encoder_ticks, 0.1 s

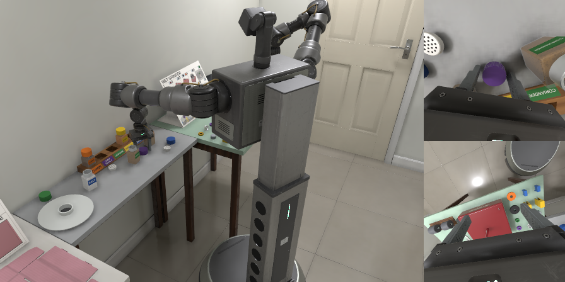R joints -36 130 32 137 -59 13 145, 371 -369 262, 0 0 -100, -31 95 0, 110. L joints 83 30 -114 77 -62 0 130, 567 293 19, 0 0 -100, 14 99 0, 60. Torso joints 760. Base. Camera -905 927 996, 70 -51 -51, -59 -81 0
1635,3526,2409,3605,1377,2196,3702,110,2994,2392,757,2928,1338,2047,3528,60,760,0,0,2048

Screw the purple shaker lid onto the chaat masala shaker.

1635,3525,2409,3604,1377,2196,3701,110,2995,2392,757,2928,1337,2047,3529,33,760,0,0,2048
